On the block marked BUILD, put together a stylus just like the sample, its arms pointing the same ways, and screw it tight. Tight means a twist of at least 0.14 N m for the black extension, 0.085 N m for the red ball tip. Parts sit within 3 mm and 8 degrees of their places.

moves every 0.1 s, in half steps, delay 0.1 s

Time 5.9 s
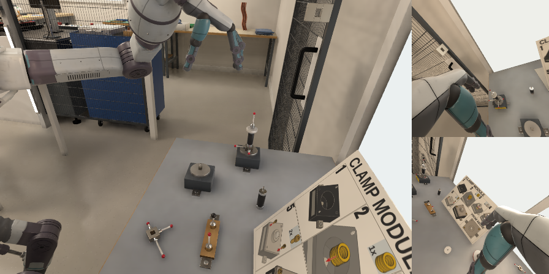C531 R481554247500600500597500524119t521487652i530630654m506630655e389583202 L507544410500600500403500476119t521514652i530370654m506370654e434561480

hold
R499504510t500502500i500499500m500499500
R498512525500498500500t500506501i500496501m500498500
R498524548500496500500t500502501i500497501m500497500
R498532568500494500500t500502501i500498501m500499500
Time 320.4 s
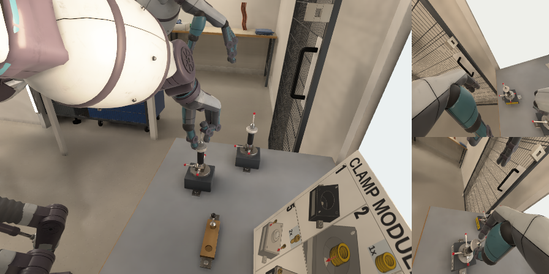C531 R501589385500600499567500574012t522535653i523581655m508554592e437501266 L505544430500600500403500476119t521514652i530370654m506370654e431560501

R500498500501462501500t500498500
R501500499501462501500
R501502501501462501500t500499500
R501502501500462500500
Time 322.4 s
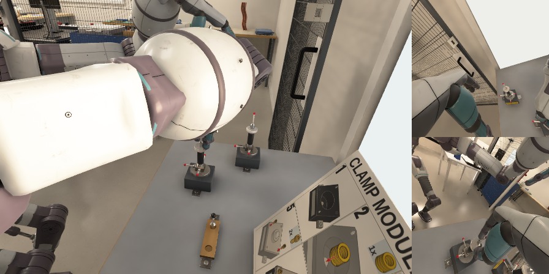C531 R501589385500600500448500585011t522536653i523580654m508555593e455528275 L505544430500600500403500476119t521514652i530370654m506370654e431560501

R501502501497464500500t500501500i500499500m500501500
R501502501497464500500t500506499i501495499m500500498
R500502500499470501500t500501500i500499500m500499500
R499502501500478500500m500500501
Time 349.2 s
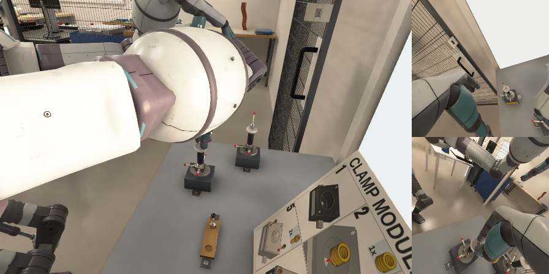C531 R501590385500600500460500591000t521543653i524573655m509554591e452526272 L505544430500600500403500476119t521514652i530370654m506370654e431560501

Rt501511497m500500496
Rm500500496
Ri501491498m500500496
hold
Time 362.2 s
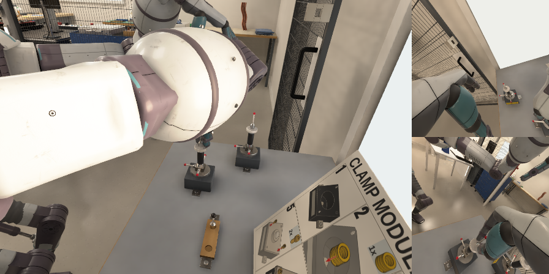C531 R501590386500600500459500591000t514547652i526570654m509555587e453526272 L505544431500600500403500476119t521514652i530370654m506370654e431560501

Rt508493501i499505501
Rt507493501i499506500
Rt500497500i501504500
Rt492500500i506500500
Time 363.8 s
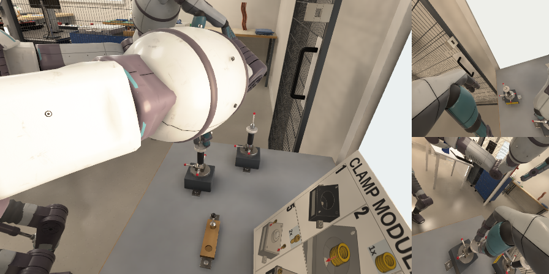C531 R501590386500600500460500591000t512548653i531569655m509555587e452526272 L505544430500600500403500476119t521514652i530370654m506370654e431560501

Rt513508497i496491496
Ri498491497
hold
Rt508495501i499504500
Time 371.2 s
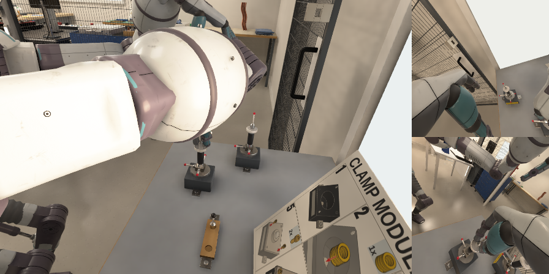C531 R501590385500600500460500591000t510549653i533567655m509555587e452526272 L505544430500600500403500476119t521514652i530370654m506370654e431560501

hold
Rt509506499
Rt509506499
hold
Ri497493497
hold
Rt508508499i498491497
Rt503504499i500495498
Rt498499500i503501499
Rt497497500i504503500
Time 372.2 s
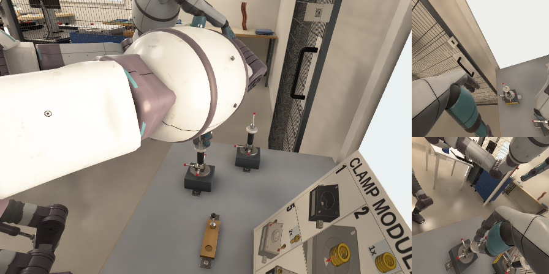C531 R501590386500600500460500591000t510549653i533567655m509555587e452526272 L505544430500600500403500476119t521514652i530370654m506370654e431560501

Rt500495500i502505500
Rt505493500i496506500
Rt510493500i491506500
Rt510494500i490505500
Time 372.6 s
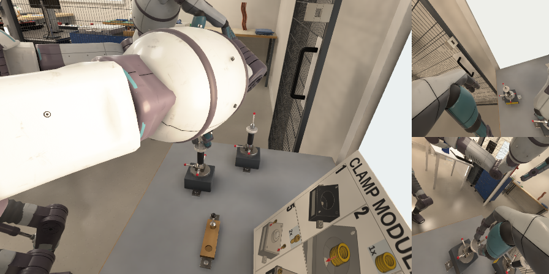C531 R501590385500600500460500591000t510545653i535572655m509555587e452526272 L505544430500600500403500476119t521514652i530370654m506370654e431560501

Rt499501500i502499500m500500501
Rt501500500i499501500m500499504
Rt504499500i497501500m500499505
Ri494502500m500499504
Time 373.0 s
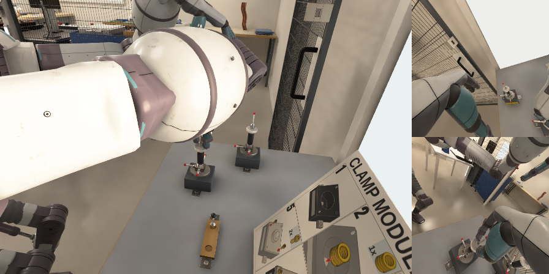C531 R501590385500600500460500591004t517541653i529576655m509555590e452526272 L505544430500600500403500476119t521514652i530370654m506370654e431560501

Rt503498500
Rt501501500i498500500
Rt500505500i499496500
Ri500495500
Rt500504500i501495500
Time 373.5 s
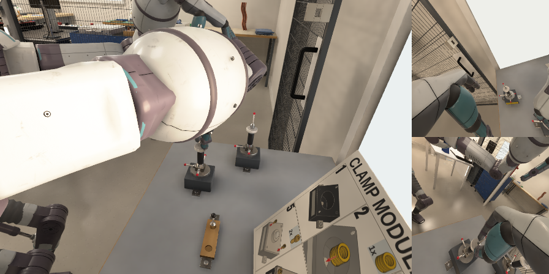C531 R501590385500600500460500591004t521541653i524576655m509554593e452526272 L505544430500600500403500476119t521514652i530370654m506370654e431560501

Rt500499500i501495500
Rt501508497i501492497m500500499
Rt502519494i503482493m500500496
Rt503530489i505473488
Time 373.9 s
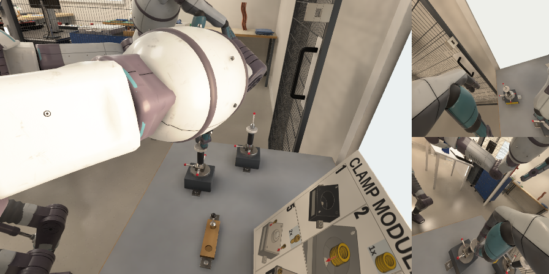C531 R501590386500600500460500591001t521542653i524572655m509554592e452526272 L505544430500600500403500476119t521514652i530370654m506370654e431560501

Rt503529489m500500496
Rm500500496
Rm500500496
R500500500m500500496
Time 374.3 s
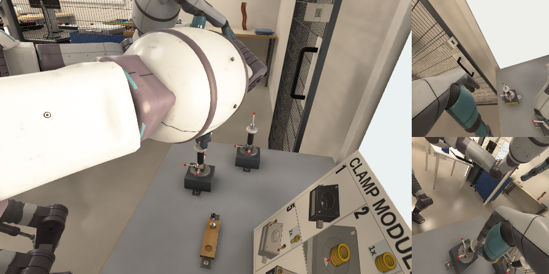C531 R501590385500600500460500592000t521544653i524571655m509554587e452526272 L505544430500600500403500476119t521514652i530370654m506370654e431560501

hold
Rt504528489m500500496
hold
Rm500500497
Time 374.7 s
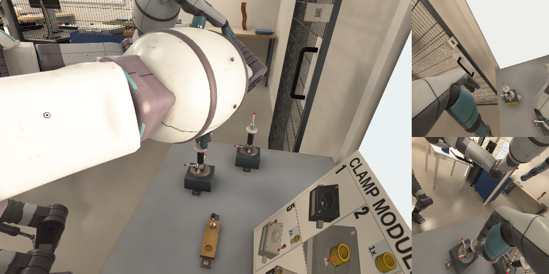C531 R501590385500600500460500592000t521544653i524571655m509554582e452526272 L505544430500600500403500476119t521514652i530370654m506370654e431560501

Rm500501497
hold
hold
R500500500500504500500
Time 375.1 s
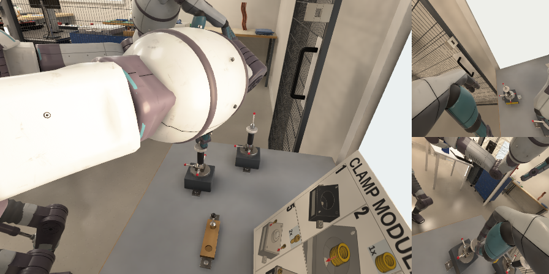C531 R501590385500600500460500592000t521544653i524571655m509555579e452526272 L505544430500600500403500476119t521514652i530370654m506370654e431560501

R500500500500508500500
R500500500500514500500
R500500500499518499500
R500500500499522499500
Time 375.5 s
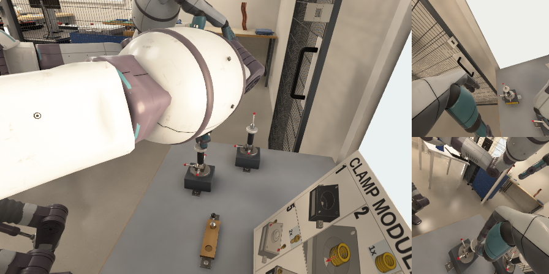C531 R501590385499600500466500594000t521544653i524571655m509555579e452526271 L505544430500600500403500476119t521514652i530370654m506370654e431560501

R500500500500524500500
R501500501500524500500
R503500500500524500500
R501500501501524499500
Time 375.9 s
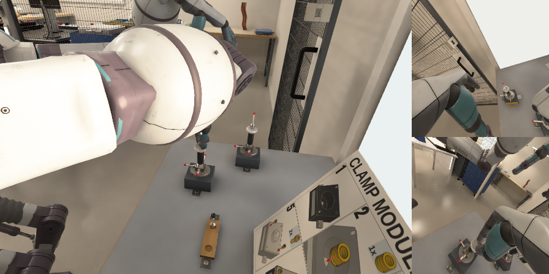C531 R501590385499600499482501598000t519544653i525571654m509555579e449524268 L505544430500600500403500476119t521514652i530370654m506370654e431560501

R500500500501526499500t508528489
R501500499500526500500
R500500500500526500500
R500500500499524499500t509522492i503480492
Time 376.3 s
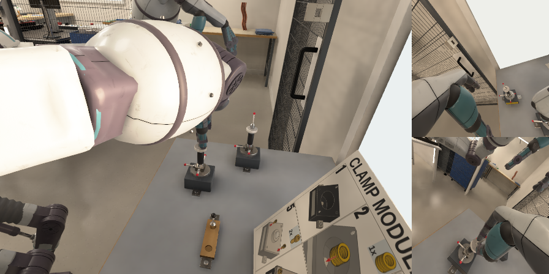C531 R501590385499600500499500600000t518544652i525571654m509555578e446521266 L505544430500600500403500476119t521514652i530370654m506370654e431560501

R499500499499524499500t508517495i502486495m500501499
R499500499500524500500t509520493i503483493
R499500499501520499500t509517495i502486495e489492489
R499500499501512499500t509514496i501488496
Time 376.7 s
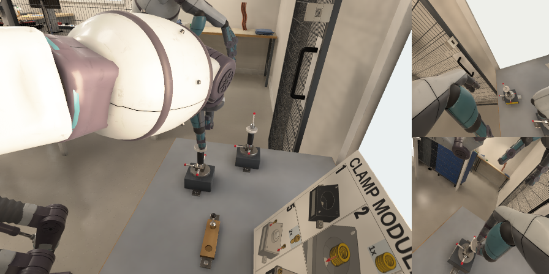C531 R501590385499600499514501599000t518544653i525571654m509556578e444517264 L505544430500600500403500476119t521514652i530370654m506370654e431560501

Rt509517495i502485495
Rt509519494i502484494m500500501
Rt509521492i504481492
Rt509524491i504478491
Rt509527490i504475490
Rt507521492i502480492
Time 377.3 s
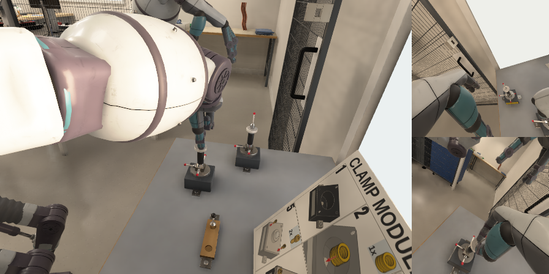C531 R501590385500600500519500598000t520544653i525571654m509556578e443517263 L505544430500600500403500476119t521514652i530370654m506370654e431560501

Rt502507498i501493498
Rt500499500i501500500
Ri501501500
Rt501500500
Rt501500500i500501500
Rt501497500i500503500
Rt501496500i500504500
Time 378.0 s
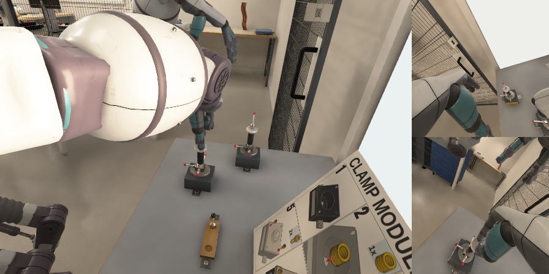C531 R501590385500600500519500598003t519542653i525574655m509556579e443517263 L505544430500600500403500476119t521514652i530370654m506370654e431560501

Ri500503499
Rt501498500i499502500m500499505
Rt501499500i499502500m500498509
R499500501500494500500t501498500m500498509
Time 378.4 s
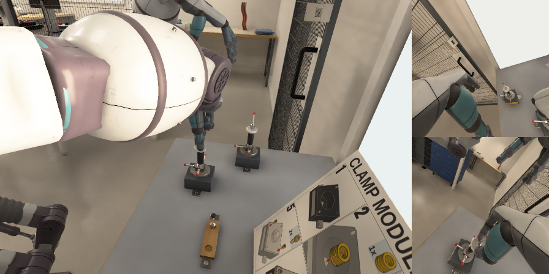C531 R501590385500600500519500598008t520538653i525578655m509555581e443517263 L505544430500600500403500476119t521514652i530370654m506370654e431560501

R499498501500486500500t501498500i499502500m500498505
R501498501500476500500t501497500i499503500m500499504
R501498501500468500500m500500503
R501500501500464500500t500497500i499503500m500500503
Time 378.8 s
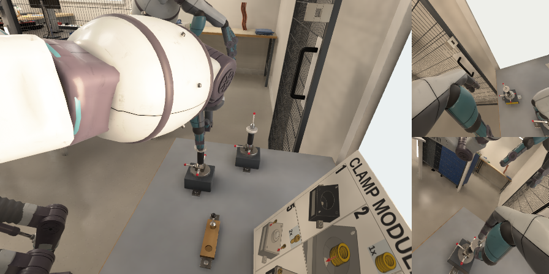C531 R501589385500600500508500600011t521536653i523580655m509553590e444519264 L505544430500600500403500476119t521514652i530370654m506370654e431560501

R501500501499464501500m500501502
R501500499499464501500m500501502
R501500499499464501500
R500500500500464500500
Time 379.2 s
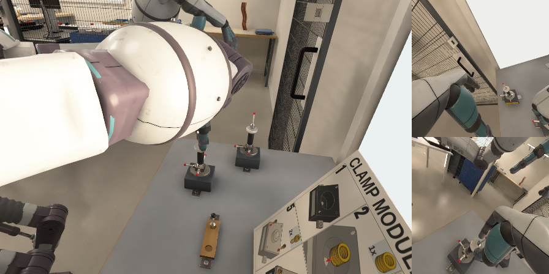C531 R501589385500600500482501598015t521534653i523583655m509554592e448523267 L505544430500600500403500476119t521514652i530370654m506370654e431560501

R500502503500466500500t500501500i500499500
R501502501500466500500t501503500i501497500
R500504500499464501500t500501500i500499500
R499502501499464501500i500499500
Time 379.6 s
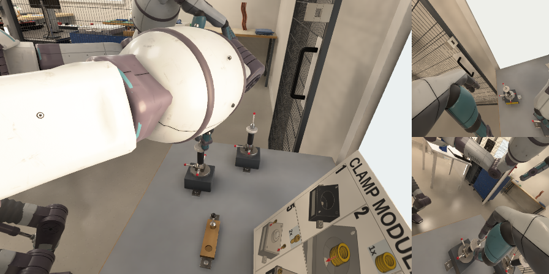C531 R501590385501600500459500591012t521535653i523581655m509554593e452526271 L505544430500600500403500476119t521514652i530370654m506370654e431560501

R499502501499466501500t501506499i501493499m500500498
R501502501499472501500t500500501i500499500m499500500
R500502500499480501500t500499500
R500502500499488501500t501507498i501493498m500500499
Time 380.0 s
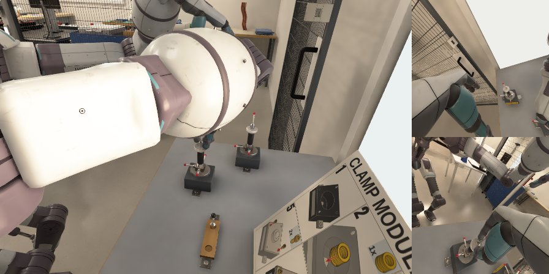C531 R501590386500600500440500580009t521537653i524578654m508554592e456528277 L505544430500600500403500476119t521514652i530370654m506370654e431560501

Rt500501500i500500501m500500501
Rt500504499i500497499m501500500
Rt500508498i501493498m500500497
Rt500498501i500502500m500500501
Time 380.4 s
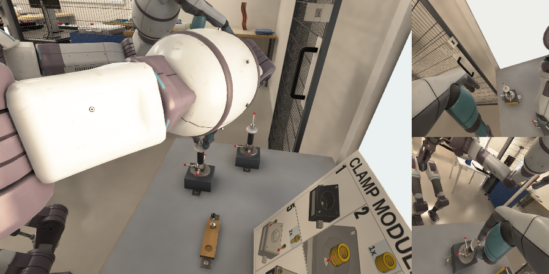C531 R501590386500600500437500578004t522540652i524575654m509554592e457528278 L505544430500600500403500476119t521514652i530370654m506370654e431560501

hold
Rt500495502i499506502m500500502
Rt500498501
Ri500501500
Rt500505500i500496500
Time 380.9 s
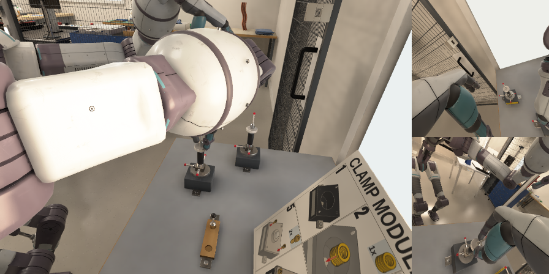C531 R501590386500600499437500578010t521537654i523579655m509554593e457528278 L505544430500600500403500476119t521514652i530370654m506370654e431560501

Rt500507500i501494500
Rt500507499
Ri501494500
Rt500501499i500496500
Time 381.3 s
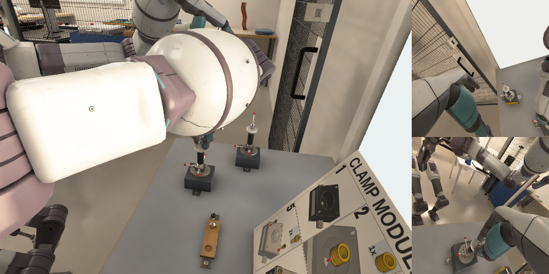C531 R501590386500600499437500578002t521542654i524574655m509554593e457528278 L505544430500600500403500476119t521514652i530370654m506370654e431560501

Rt500506498i500494498m500500499
Rt501512497i502490496m500500496
Rt502517495i503486494
Rm500500496
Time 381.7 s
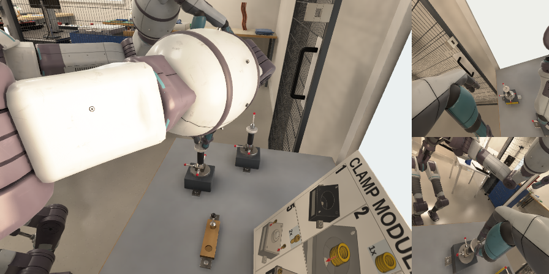C531 R501590386500600499437500578001t521542653i524573655m509554590e457528278 L505544430500600500403500476119t521514652i530370654m506370654e431560501

Rt501515496i502485495m500500496
Rm500500496
Rm500500496
hold
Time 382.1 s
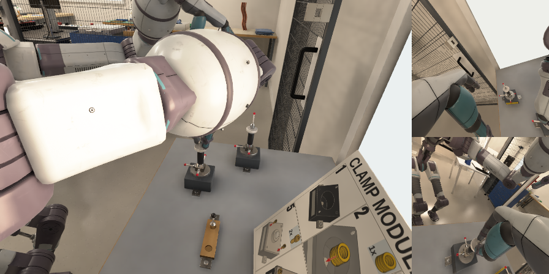C531 R501590385499600500437500578000t521543653i524574655m509555585e457528278 L505544430500600500403500476119t521514652i530370654m506370654e431560501

Rt503514496m500500496
hold
Rm500500496
hold
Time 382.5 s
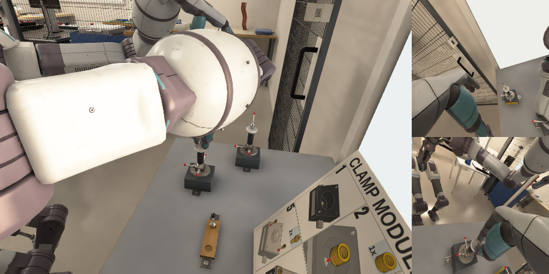C531 R501590386499600500437500578001t521543653i524574655m509555581e457528278 L505544430500600500403500476119t521514652i530370654m506370654e431560501

Rm500501498
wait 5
Rt501507498i501493498m500500502
Rt500496500i501504500m500500503
Rt498496500i502505500m500500503
Rt493498500i506503500m500500503
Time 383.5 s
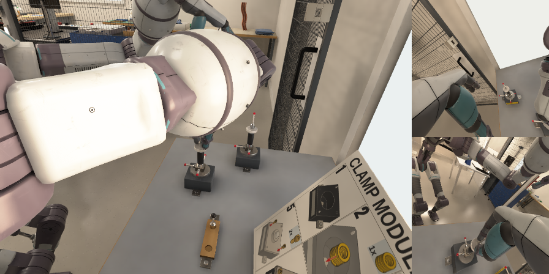C531 R501590386499600500437500578002t521542653i524574655m509556580e457528278 L505544430500600500403500476119t521514652i530370654m506370654e431560501

Rt489503500i510498500m500500503
Rt487507500i511493500
Rt492508500i507492500m500500502
Rt500509500i501491499
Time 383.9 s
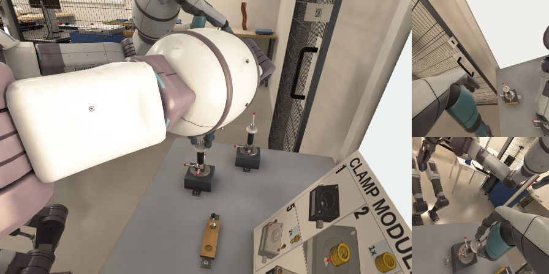C531 R501590386500600499437500578002t510542654i535574655m509556584e457528278 L505544430500600500403500476119t521514652i530370654m506370654e431560501

Rt509512499i495488497m500500501
Rt513514498i494486496m500500501
Rt513508499i495490497m500499501
Ri495490496
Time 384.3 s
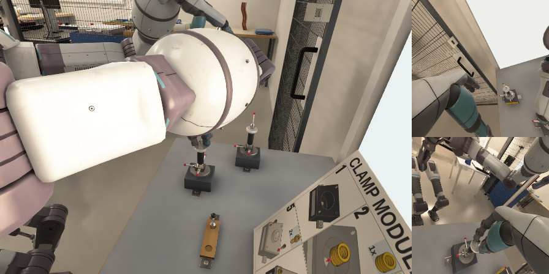C531 R500590386499600499437500578000t510549654i536569656m509556585e457528279 L505544430500600500403500476119t521514652i530370654m506370654e431560501

Rt512508498i495489495m500500501
Rt512509497i495489495
Rt513510496i496488495
Rt514511496i496487495
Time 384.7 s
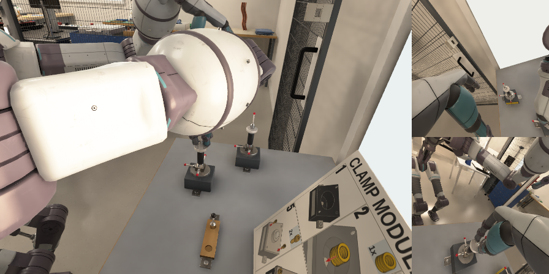C531 R501590386499600500437500578000t512548654i532571656m509555586e457528279 L505544430500600500403500476119t521514652i530370654m506370654e431560501

Rt514512496i496487495
Rt514513496
hold
Rt508495501i499503500
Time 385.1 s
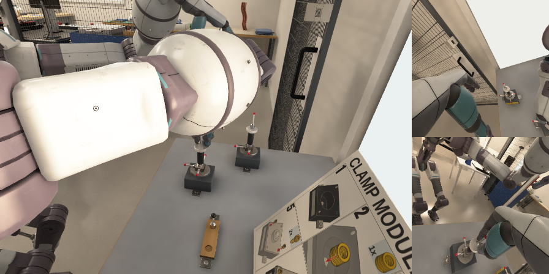C531 R501590386500600500437500577000t514547653i525572655m509555587e457528279 L505544431500600500403500476119t521514652i530370654m506370654e431560501

Rt508492501i499506500
Ri499507500
R497500497t499497500i503504500m500500501
Rt491501500i509499500
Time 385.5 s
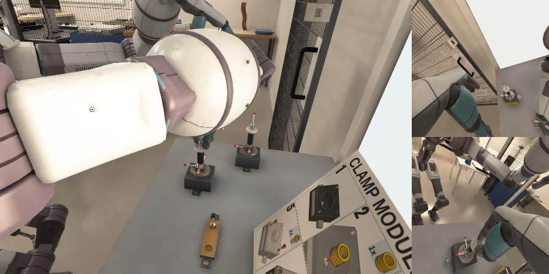C531 R501590386500600500437500578004t520541654i524575655m509555587e457528278 L505544430500600500403500476119t521514652i530370654m506370654e431560501

Rt486505500i512495500
Rt488508500i511493500
Rt496509499i505492499
Rt506512499i498489498
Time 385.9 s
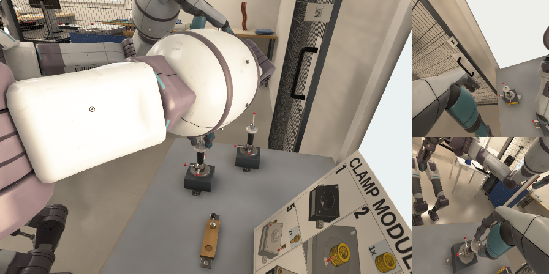C531 R501590386500600499437500578001t508543654i536573655m509555587e457528278 L505544430500600500403500476119t521514652i530370654m506370654e431560501

Rt512513498i494486496
Rt513507500i494489497
Rt513507499
Ri495489496
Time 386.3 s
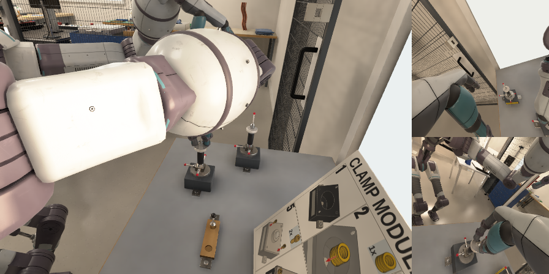C531 R501590386499600499437500578000t510549654i535569656m509555587e457528279 L505544430500600500403500476119t521514652i530370654m506370654e431560501

Rt512509497i495489495
Rt513510497i495489495
Rt513511496i495488494
Rt515512496i496487495
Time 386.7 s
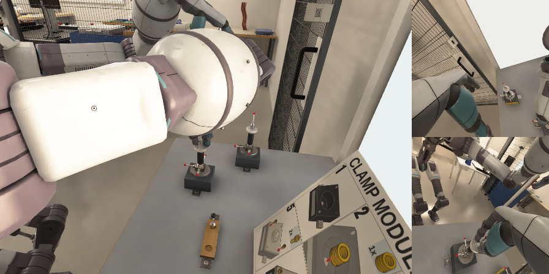C531 R501590386499600500437500577000t512547653i531571656m509555587e457528279 L505544430500600500403500476119t521514652i530370654m506370654e431560501

Ri497486495
Rt514513496
Rt510512496
Rt509505498i500493497
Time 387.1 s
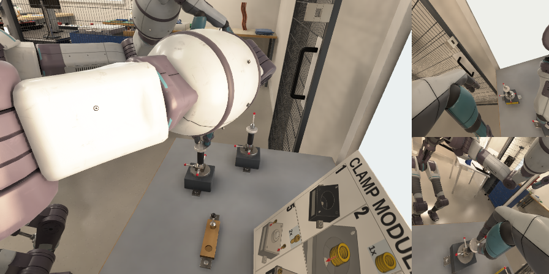C531 R501590386500600500437500577000t514547653i525572655m509555587e457528279 L505544431500600500403500476119t521514652i530370654m506370654e431560501

Rt509496500i499503499
Rt509492501i499507500
hold
Rt502497501
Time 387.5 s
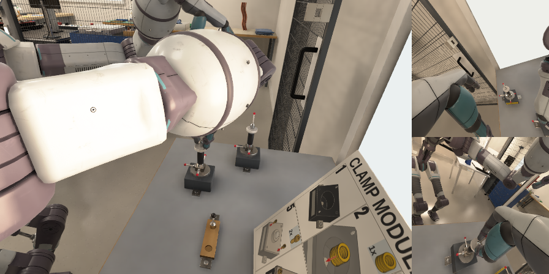C531 R501590385500600500437500578005t521540653i524576655m509555588e457528278 L505544430500600500403500476119t521514652i530370654m506370654e431560501

Rt499499500i500501500
Ri501500500
Rt501500500i499500500
Rt500499500i499500500m500500502
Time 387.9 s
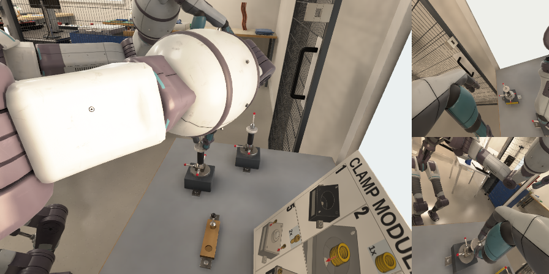C531 R500590386500600499437500578008t521539653i524578655m509555588e457528278 L505544430500600500403500476119t521514652i530370654m506370654e431560501

Rm500500503
Rt499500500
Rt500498500i500502500m500500502
Rt500498500m500500502
hold
R500502500m500499501
Rm500499501
